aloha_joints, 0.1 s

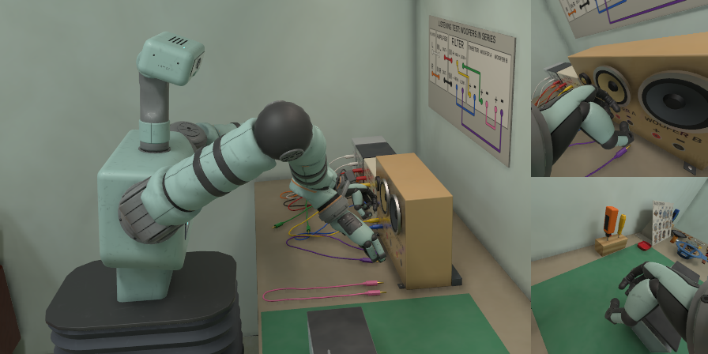R joints 127 53 -118 126 -137 89 -29, 486 -148 991, 38 27 -88, 39 -91 -11, 12, tips 14 23 90, 14 56 92, 5 37 62. L joints 76 54 -72 120 73 -122 -171, 542 157 949, 48 -25 -84, -54 -84 -6, 11, tips 14 -23 90, 15 -57 92, 5 -37 62. Torso joints 228. Base. Camera 288 -1239 1562, -1 94 -33, 100 -2 -9
[1.328, 0.941, -1.255, 2.093, 1.267, -2.133, -2.977, 0.14, 0.014, -0.023, 0.090, 0.015, -0.057, 0.092, 0.005, -0.037, 0.062, 2.217, 0.928, -2.053, 2.201, -2.387, 1.562, -0.498, 0.14, 0.014, 0.023, 0.090, 0.014, 0.056, 0.092, 0.005, 0.037, 0.062, 0.228, 0.000, 0.000, 0.000]

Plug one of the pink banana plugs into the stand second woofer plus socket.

[1.384, 0.830, -1.300, 2.059, 1.438, -2.192, -2.846, 0.15, 0.014, -0.023, 0.090, 0.014, -0.057, 0.092, 0.005, -0.037, 0.062, 2.215, 0.926, -2.053, 2.201, -2.389, 1.562, -0.495, 0.15, 0.014, 0.022, 0.090, 0.014, 0.057, 0.092, 0.005, 0.037, 0.062, 0.229, 0.000, 0.000, 0.000]
